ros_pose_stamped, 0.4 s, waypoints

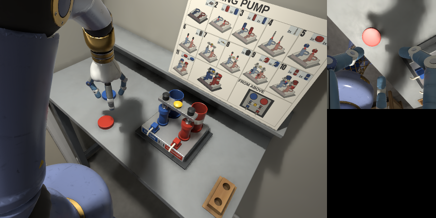R 416 139 141, 0 -1 -100, 33 -94 1, 68, tips 0 -42 146, 36 21 147, -36 21 147. Base. Camera 105 -231 589, 61 32 -73, 54 -84 8
pose: {position: {x: 0.4157, y: 0.1389, z: 0.1412}, orientation: {x: 0.986, y: 0.167, z: -0.002, w: 0.004}}
gripper: {position: 0.0680}
thumb: {thumb_x: 0.0000, thumb_y: -0.0420, thumb_z: 0.1465}
index: {index_x: 0.0363, index_y: 0.0208, index_z: 0.1466}
middle: {middle_x: -0.0365, middle_y: 0.0211, middle_z: 0.1465}
base: {forward: 0.0000, left: 0.0000, turn_left: 0.000}

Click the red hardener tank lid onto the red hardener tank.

pose: {position: {x: 0.3977, y: 0.1659, z: 0.0655}, orientation: {x: 0.986, y: 0.167, z: 0.000, w: 0.000}}
gripper: {position: 0.0683}
thumb: {thumb_x: 0.0000, thumb_y: -0.0414, thumb_z: 0.1465}
index: {index_x: 0.0372, index_y: 0.0215, index_z: 0.1465}
middle: {middle_x: -0.0361, middle_y: 0.0211, middle_z: 0.1465}
